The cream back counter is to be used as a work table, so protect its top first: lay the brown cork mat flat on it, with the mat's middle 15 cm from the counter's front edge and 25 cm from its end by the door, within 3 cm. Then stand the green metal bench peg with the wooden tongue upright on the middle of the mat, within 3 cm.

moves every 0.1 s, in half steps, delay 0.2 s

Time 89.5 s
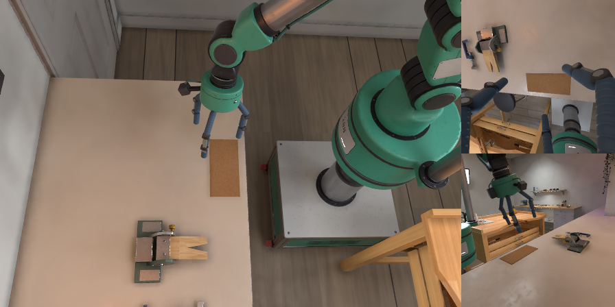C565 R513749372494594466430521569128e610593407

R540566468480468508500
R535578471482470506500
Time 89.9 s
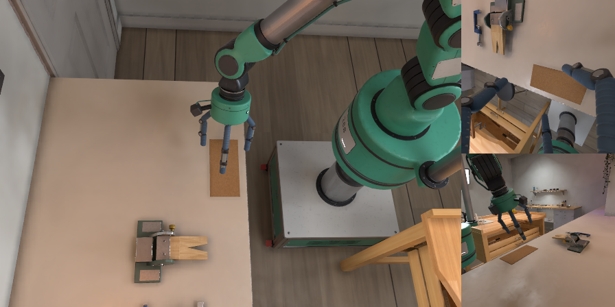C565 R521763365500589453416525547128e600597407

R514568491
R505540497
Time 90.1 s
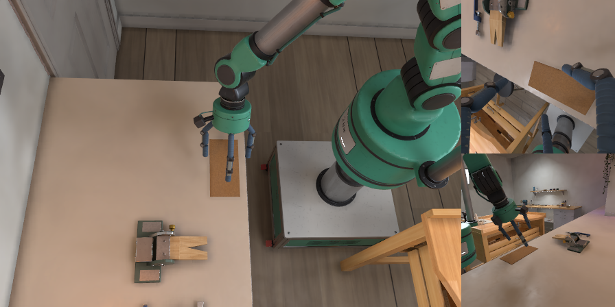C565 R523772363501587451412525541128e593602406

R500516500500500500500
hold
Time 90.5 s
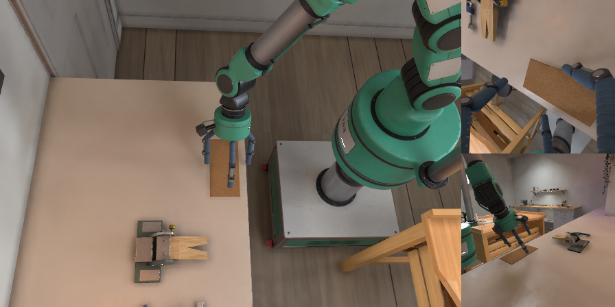C565 R524777363502587450412525541128e589604406

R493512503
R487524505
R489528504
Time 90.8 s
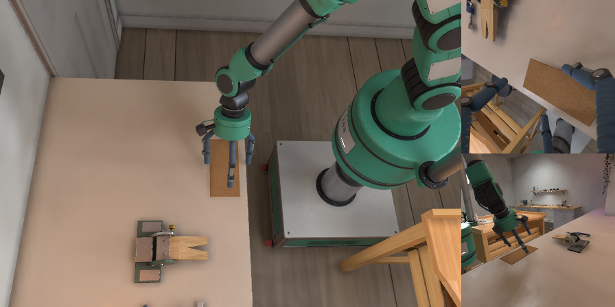C565 R524777363501587450412525541128e588605406

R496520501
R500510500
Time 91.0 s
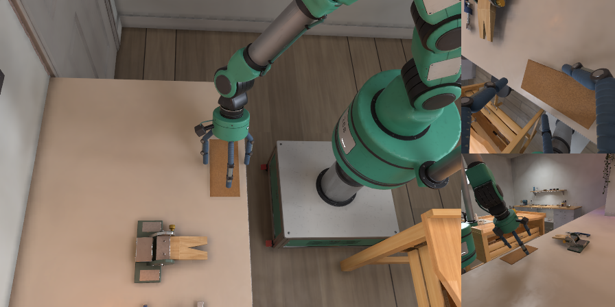C565 R522781364502587450412525541128e585607406

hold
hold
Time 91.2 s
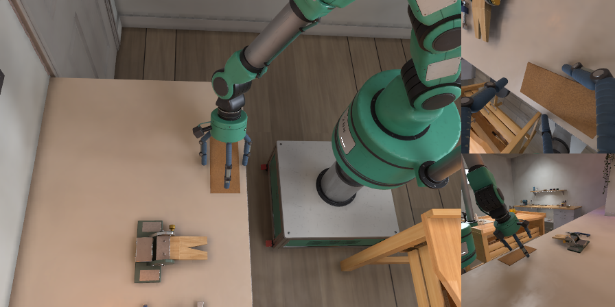C565 R522782363502587450412525541128e584608406

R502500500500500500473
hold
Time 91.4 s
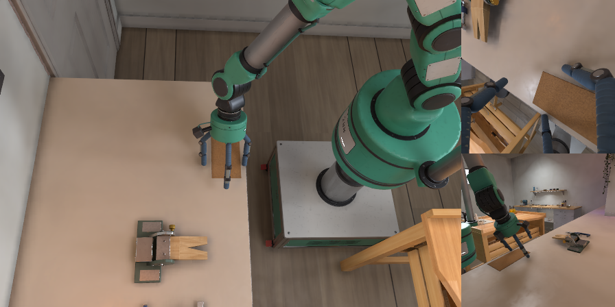C565 R522783364501587450412525541128e584608406

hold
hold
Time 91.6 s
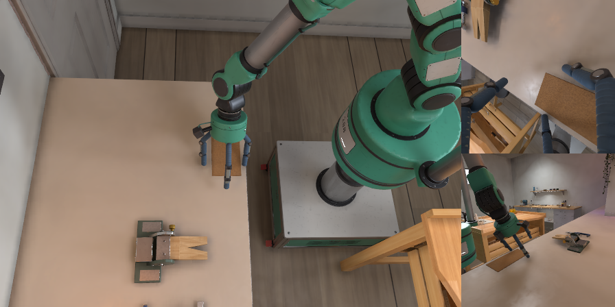C565 R522783364501587450412525541128e584608406

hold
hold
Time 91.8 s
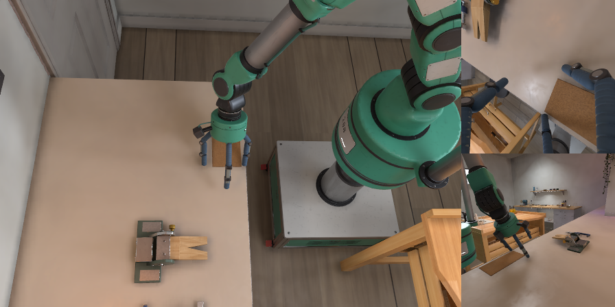C565 R522782364502587451412525541112e585607406

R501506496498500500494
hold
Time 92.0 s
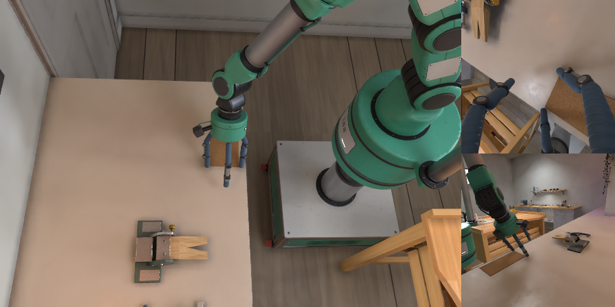C565 R522782364501587451412525541104e585607406

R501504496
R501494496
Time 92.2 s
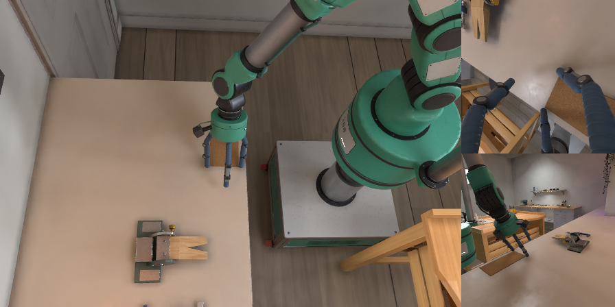C565 R522782364501587451412525541104e585607406

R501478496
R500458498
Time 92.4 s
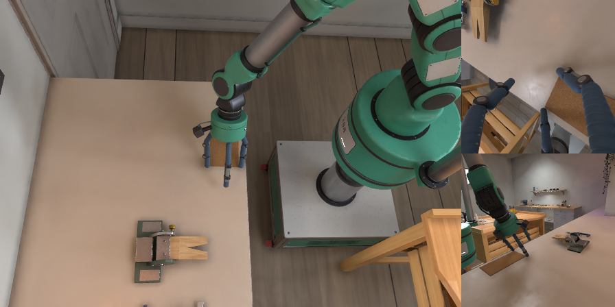C565 R522782364501587451412525541103e585607406

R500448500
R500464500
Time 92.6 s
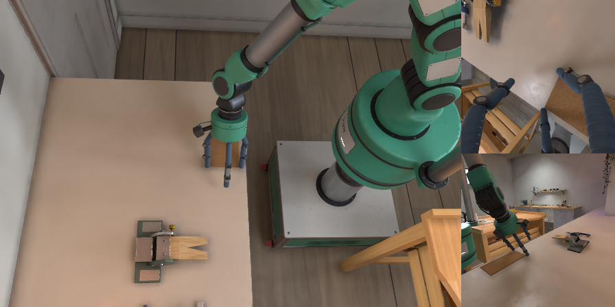C565 R522779364501587450412525541104e588605406

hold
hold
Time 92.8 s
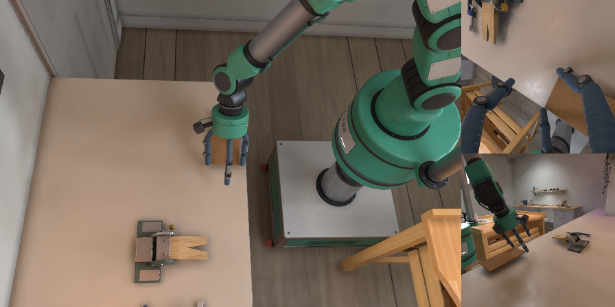C565 R522774364501587450412525541104e591603407

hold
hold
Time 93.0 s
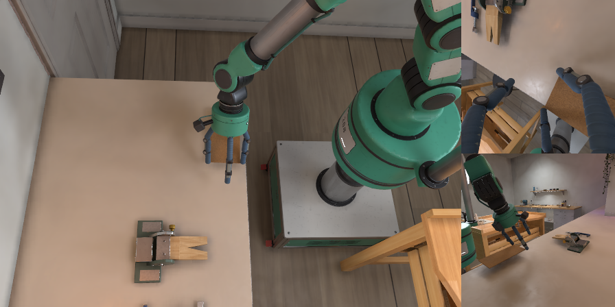C565 R522773364502587450412525541104e591603407

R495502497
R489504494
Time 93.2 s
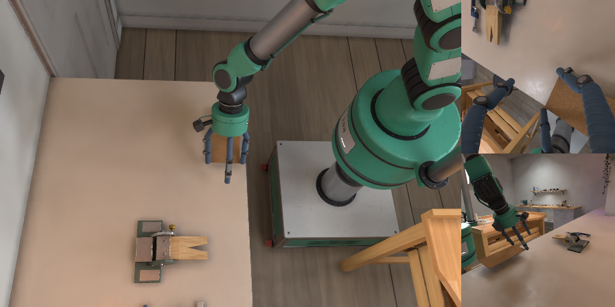C565 R522773364502587450412525541104e591603407

R480506490500498500500
R470510487
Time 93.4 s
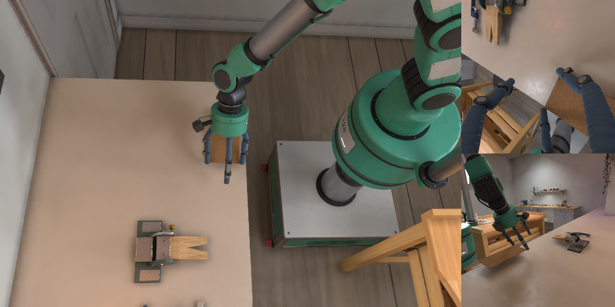C565 R521774363502587450412525541104e590603406

R461514483
R455518480500498502500
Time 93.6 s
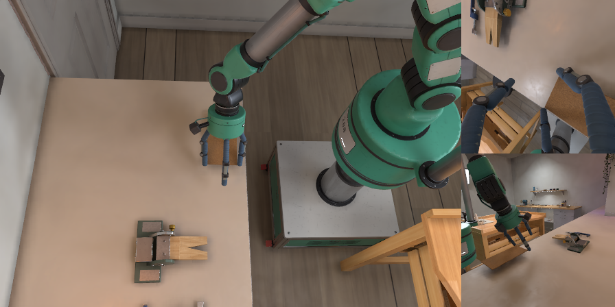C565 R518775362502587450412525540104e588605406

R453516480500498502500
R455516480
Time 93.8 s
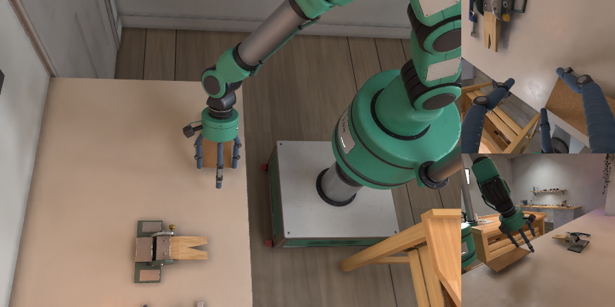C565 R513776360503587450412525539104e584607404

R457514481500498502500
R463512484
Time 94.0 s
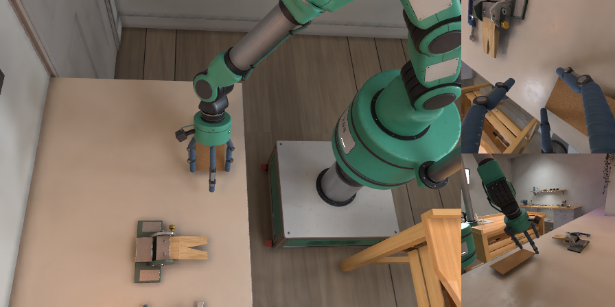C565 R509778358503587450411525539104e580610403

R472512488
R481510492500500500500
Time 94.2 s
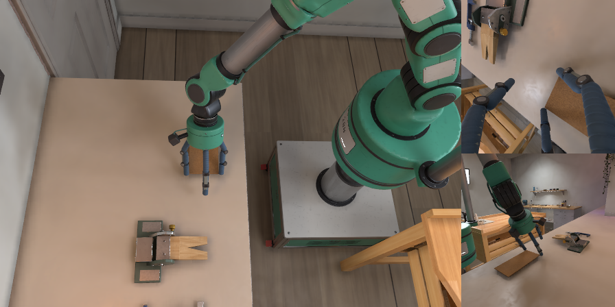C565 R505780356503587450411525538104e577612402

R489508496
R494506499500500500524
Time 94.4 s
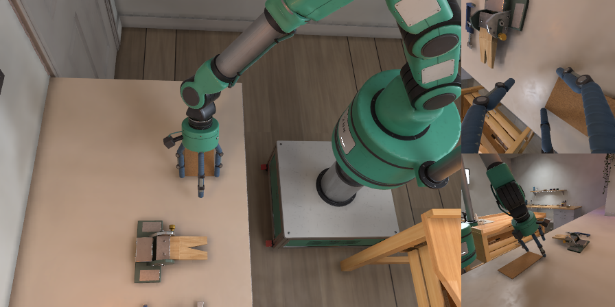C565 R503781355503587450411525538104e575614402

R500506500
R500502500
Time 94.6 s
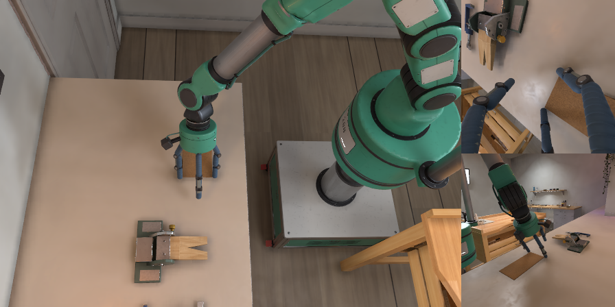C565 R502782355503587450411525538104e574615401

hold
hold
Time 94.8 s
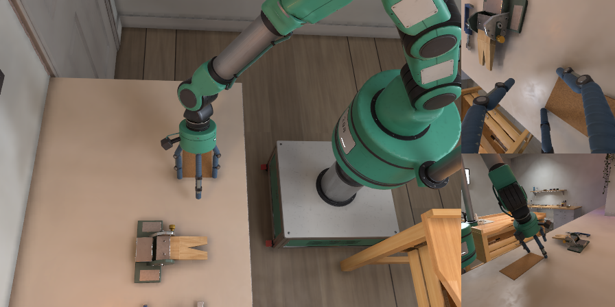C565 R502782355503587450411525538104e574615401

hold
hold
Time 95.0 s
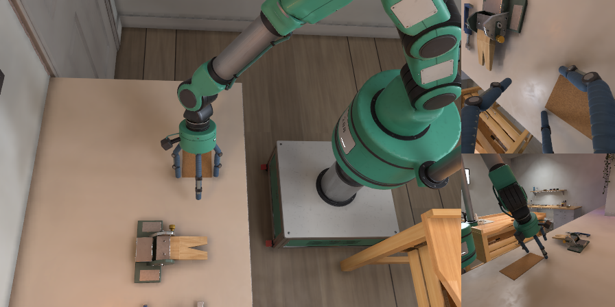C565 R502782354503587450411525538128e574615401

hold
R494478489502498502500
R487456477505496505500
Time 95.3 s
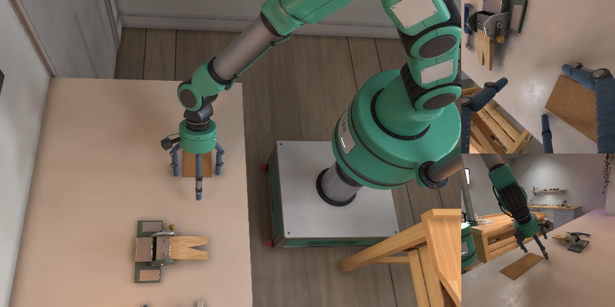C565 R502782354503587450411525538128e574615401

R476440458514492513500
R469442444521488519500
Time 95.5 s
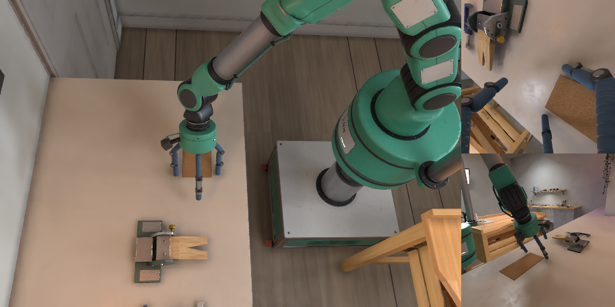C565 R501779353503587451410524537128e577613400

R463450435526484524500
R463464435526484524500
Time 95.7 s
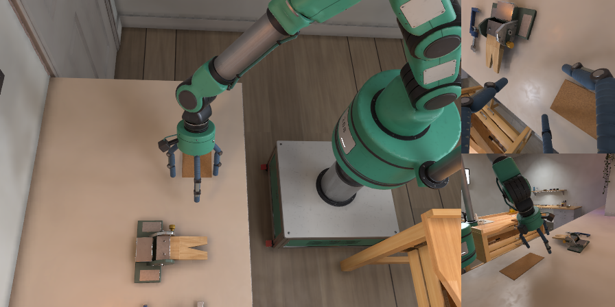C565 R498773349500590456408517535128e582609396

R462480437526484524500
R462486437525484526500
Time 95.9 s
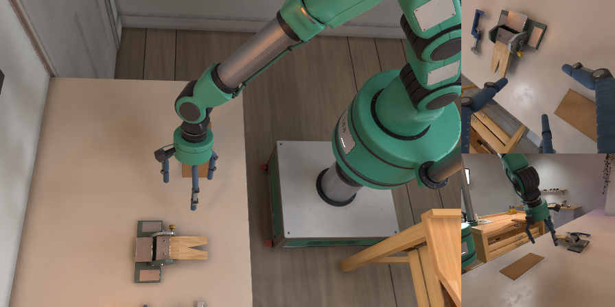C565 R494769342494593464405506531128e585608391

R462488437525484526500
R464492437525484526500
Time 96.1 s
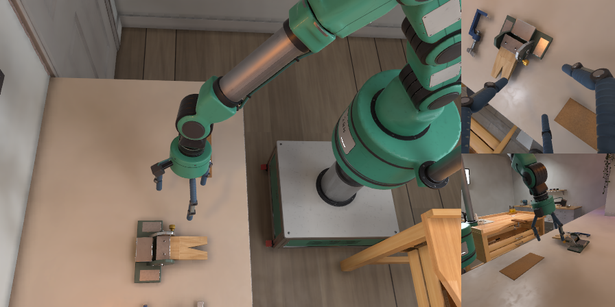C565 R491767335488595472403495525128e587608385

R461494434525486526500
R460494430525486526500
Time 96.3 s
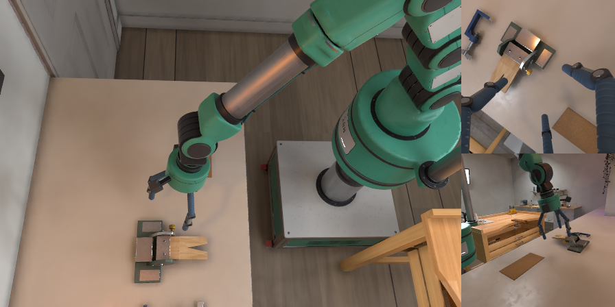C565 R487766329481596480403485518128e587609380

R457494425523484525500
R457496425522486523500
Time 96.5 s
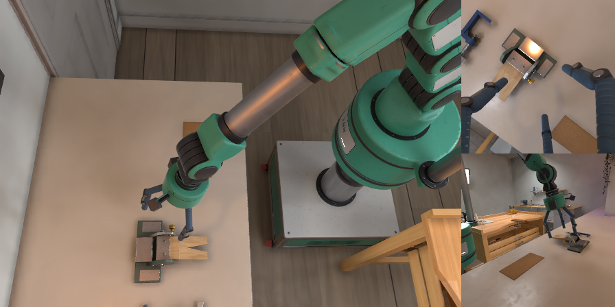C565 R483765322474596487404475511128e587611374

R462496437517490518500
R472498451512494513500
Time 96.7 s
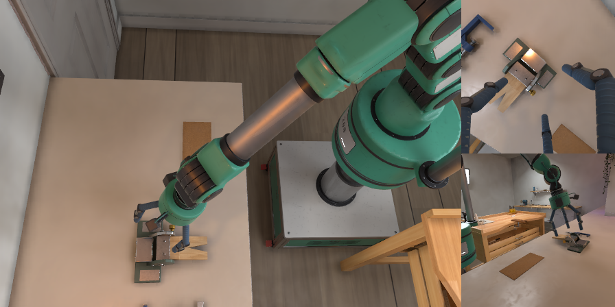C565 R478765314466594494406467503128e587614367

R485500474505496507500
R495500493501498504500
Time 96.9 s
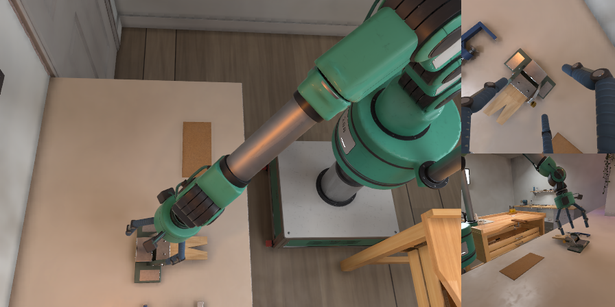C565 R474764307461592498408461498128e586616363

hold
hold
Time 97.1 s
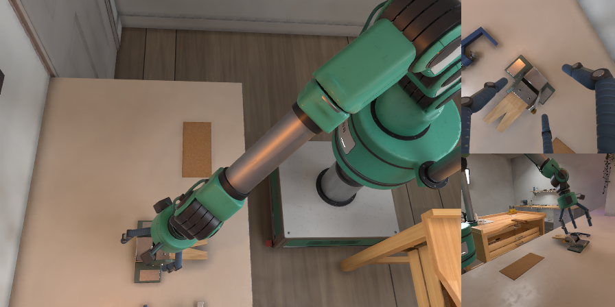C565 R473764305460592499409460497128e586617362

R500500500
hold
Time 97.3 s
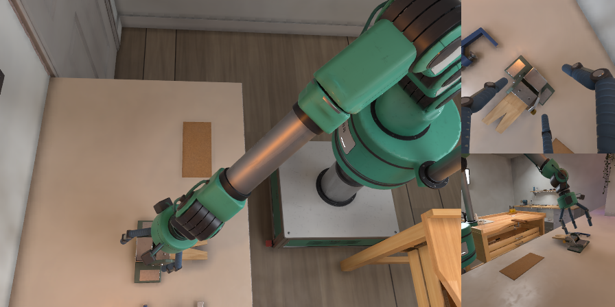C565 R473764305459591499409459497128e586617362

hold
hold
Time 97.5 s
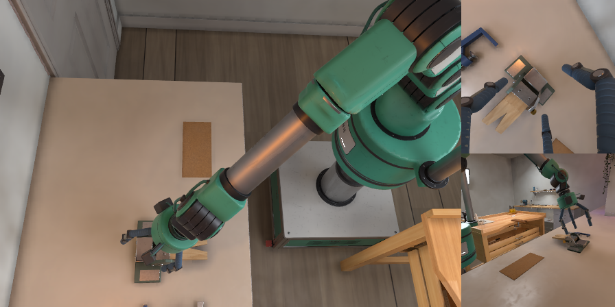C565 R473764305459591499409459497128e586617362

R490522500
R478544497
R470562498
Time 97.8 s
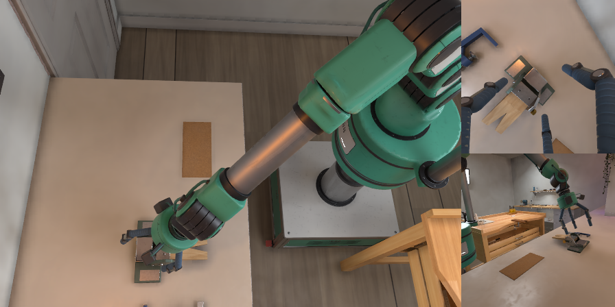C565 R473764305459591498409459497128e585617362

R472560498
R480546500
